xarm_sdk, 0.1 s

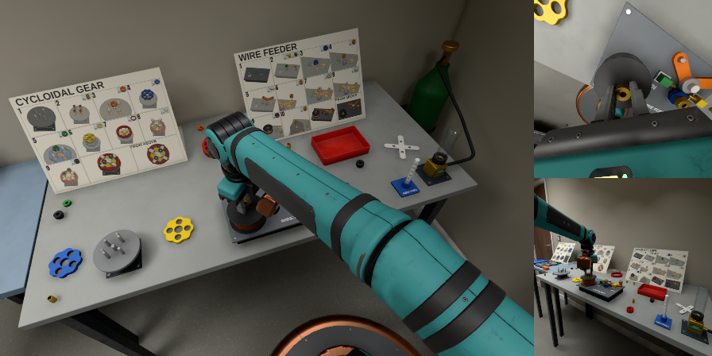R 471 179 107, 0 0 -100, 74 -68 0, 24. Camera 16 186 734, 64 -10 -76, -22 -97 -6
arm.set_servo_cartesian([470.6, 178.5, 107.1, 179.9, -0.1, 47.4])
arm.set_gripper_position(183)

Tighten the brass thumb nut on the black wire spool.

arm.set_servo_cartesian([470.3, 178.2, 107.0, 179.9, -0.1, 36.0])
arm.set_gripper_position(0)
